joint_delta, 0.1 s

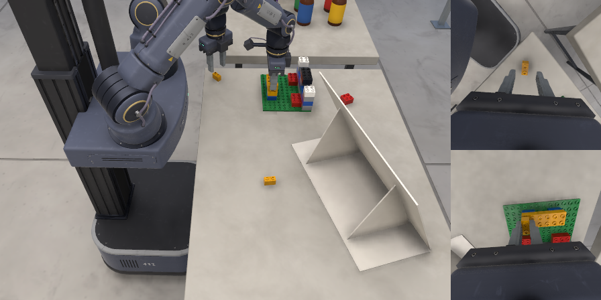R joints -40 61 -7 81 -14 52 46, 456 97 69, 0 0 -100, -1 100 0, 14. L joints 3 20 1 144 -54 25 2, 265 213 58, 1 -1 -100, 74 67 0, 42. Torso joints 454. Base. Camera 328 -894 851, -2 67 -75, 100 3 0

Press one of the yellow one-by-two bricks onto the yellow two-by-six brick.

R501502500501500497500486 B500500500
